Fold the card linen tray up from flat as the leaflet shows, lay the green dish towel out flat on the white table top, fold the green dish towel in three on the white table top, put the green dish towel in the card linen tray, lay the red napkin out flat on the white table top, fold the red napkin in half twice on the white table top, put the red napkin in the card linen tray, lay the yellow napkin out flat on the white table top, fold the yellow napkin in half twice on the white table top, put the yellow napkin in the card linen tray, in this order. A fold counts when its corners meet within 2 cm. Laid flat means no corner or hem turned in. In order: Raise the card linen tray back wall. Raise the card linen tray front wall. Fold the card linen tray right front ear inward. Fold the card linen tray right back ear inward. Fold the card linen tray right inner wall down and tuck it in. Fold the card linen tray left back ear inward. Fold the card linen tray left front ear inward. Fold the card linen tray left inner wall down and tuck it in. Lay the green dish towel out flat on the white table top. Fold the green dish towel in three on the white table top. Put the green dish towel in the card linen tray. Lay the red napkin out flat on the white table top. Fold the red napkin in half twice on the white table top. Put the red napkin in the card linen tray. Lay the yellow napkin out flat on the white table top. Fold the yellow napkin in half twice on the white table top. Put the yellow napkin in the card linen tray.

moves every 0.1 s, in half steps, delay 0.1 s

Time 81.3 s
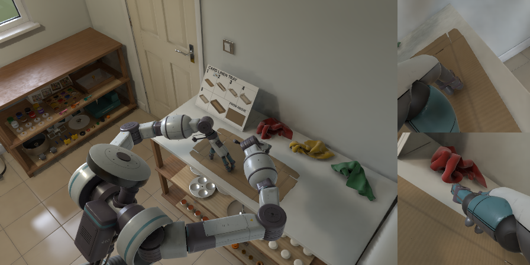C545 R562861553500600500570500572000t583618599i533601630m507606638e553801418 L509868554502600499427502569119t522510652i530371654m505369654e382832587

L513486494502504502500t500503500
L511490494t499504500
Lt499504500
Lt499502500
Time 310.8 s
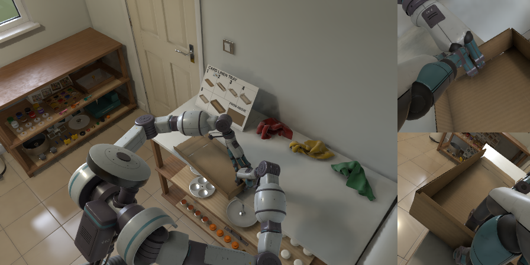C545 R538868510498600501426498567002t524549651i530573653m506570654e545840388 L527858545494600505434493574035t575372590i538323620m506310626e406817583

L502520498t492498503
L504518497t490498502m500501501
L502518500m500501501
L502520500t488496502m500501501
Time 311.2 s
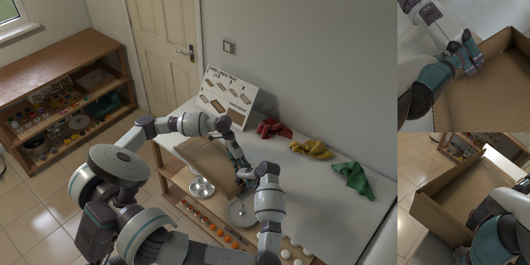C545 R538868510498600501426498567002t524549651i530573653m506570654e545840389 L527860545495600505434493574037t576374592i538323620m506309625e406818583

L502520498t484495502m500502501
L502522498t490497501m500503503
Lt492498501
L502518500t491498502
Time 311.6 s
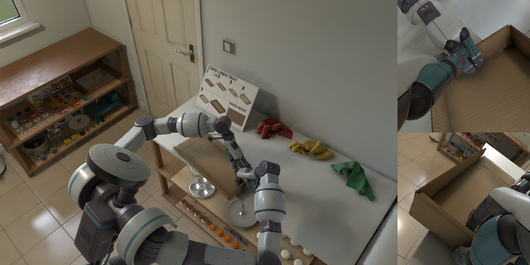C545 R538868510498600500426498567002t524549651i530573653m506570654e545840389 L527861544496600504434495575037t575373591i538323620m505308622e405819583

Lt488497502m502504504
Lm502504505
L502512500t487497502
L501498504t487497502
L497482507t486497502m502505506
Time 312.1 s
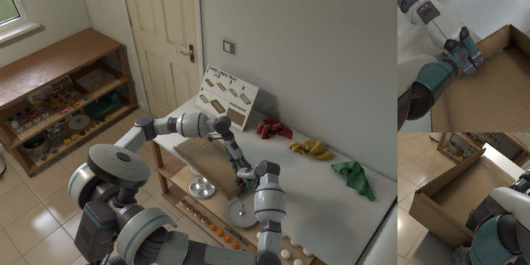C545 R538868510498600500426499567002t524549651i530573653m506570654e545840389 L527862545496600504434495575037t575373592i538323620m506307622e405820583

L494468513m502506507
Rt505525489m500495497 L491460518t489496499m501506507
Rt505523491i500482493m500496498 L481460523t496498499m499501501e487470510
Rt503516494i500487496m500497499 L474466526500498500500t507501498m499498498e474476514
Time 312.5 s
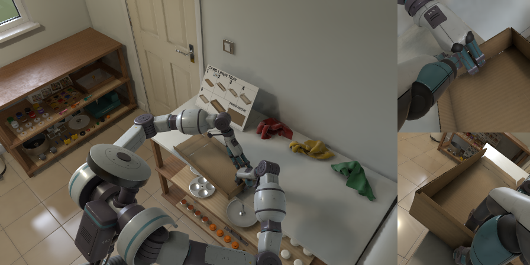C545 R538868511499600500426499567003t525549652i530573653m506570653e545840389 L525855548494600507433490574031t562370593i538323620m508314629e405816584

Rt501506499i500496499m500499500 L462474532t510502499m499497496
Rt499500500i499500500m501500500 L455478535498500500500t509502499
Ri499501500 L451482536498500500500t504501500
Ri500499500m500499500 L451488536498500498500t501500500
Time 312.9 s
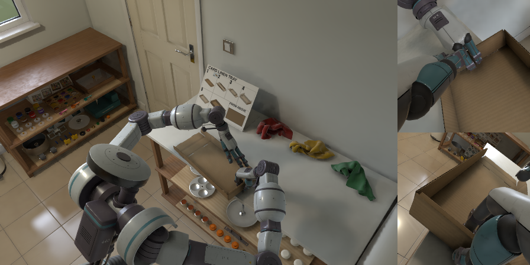C545 R538868511499600500426499567006t525547652i530574654m506571654e545840389 L517850554494600506433491573035t572372592i538323620m507311626e398812587

Ri500499499m500500499 L453494536t502501500
Rt500500499i500501499m499502499 L458498529498500500500e455498513
Rt500495499i500506499m500506499 L474498516t500500499
Rt498488500i500511500m500511500 Lt498499500
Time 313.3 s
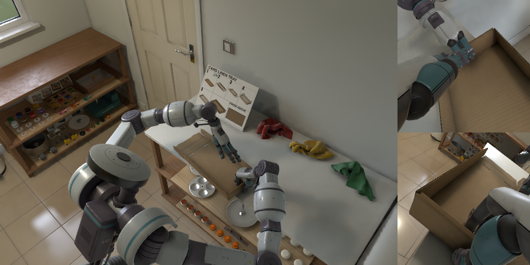C545 R538868511499600500425499567008t524546652i530575653m506573653e546840389 L508848561495600505432493573036t574373592i538323620m507311625e388813590

Rt497486501i500512501m500509501 L500500500
Rt498492501i500505501m500505501
Ri500500501 Lt499500500
Lt501500500
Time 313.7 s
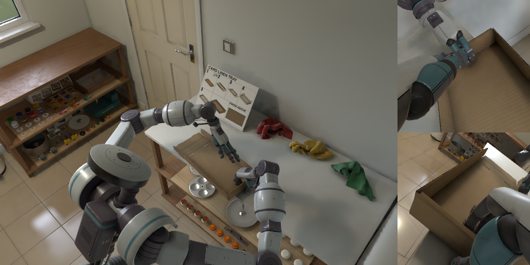C545 R538868511499600500425499567030t522533653i530585654m506582654e546840389 L507848561495600505433493574035t573372592i538323620m507311625e386813591

Ri500499501
Rt499501501 Lt513510505i499506506m499502503
Lt526538524i496516517m499516515
Ri501500500 Lt517573546i494534528m499530522
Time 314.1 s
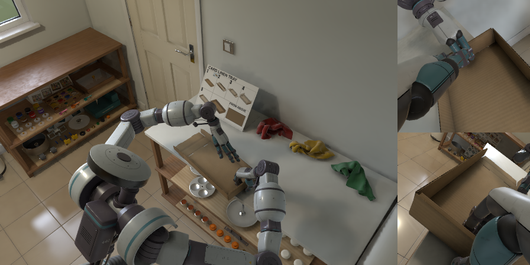C545 R538868511499600500425499567029t522534653i529584655m506582654e546840389 L507848561495600505433493574038t580377595i537326623m506312627e386813591

Lt478601555i494535525m500542523
Lt432604539i496525515m500537514
Lt436572517i498516507m500525507
Lt460538500m500515502
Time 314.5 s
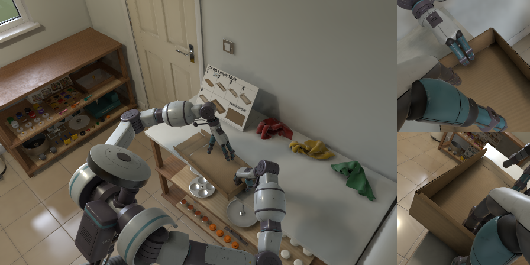C545 R538868511499600500426499567028t521534654i530584655m506582654e546840389 L507848561495600505433493574108t553489655i530364651m506359653e386813591

Lt486515497m500508501
Rt500502499i500498500m500499500 L500498500t490504498i500501500m500506500
Ri500495500m500497500 L497494505497498496500m500503500
Rt500507498i499496499m500499500 L493488509495496493500t495499500i501500500m500503500
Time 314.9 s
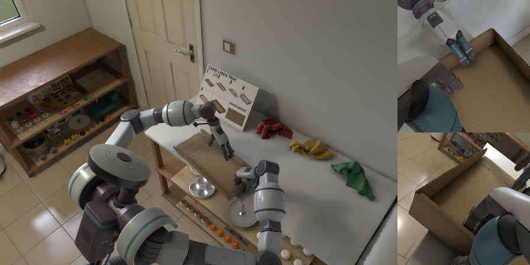C545 R538868511499600500426499567027t521535653i530584655m506582654e546840389 L507848561495600505433493574119t525512652i530374655m506370654e386813591

R500502500t501516496i499490497m500496499 L490484512493496493500i500498499
R500500500t502519495i499489496m500496498 L490484512491496493500t499498501i500499499m500503500
R500498500t503522492i500486495m500493497 L490484514491496491500
Rt503522491i500485495m500493497 L489482518491496491500t500496501i500496499
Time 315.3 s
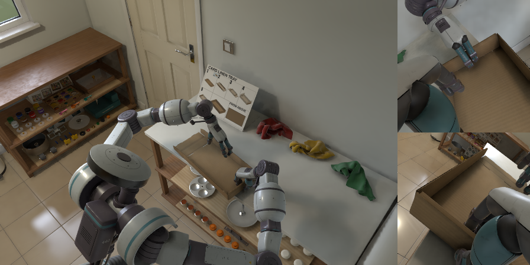C545 R538868511499600500426499567007t522549650i529576652m506577653e546840389 L506845563500600500430500572115t522511653i530379656m506373654e382814591

Rt502519492 L487482520491496491500t500498500i500496498
Rt502520492i500483495m500496499 L485484521490494489500t500493501i500497499m500502500
Rt502520492i500482494m500495499 L481486523490494489500t500499500i500497499
Rt502521492m500494499 L482486525490494487500t500497500i500501500m500505500
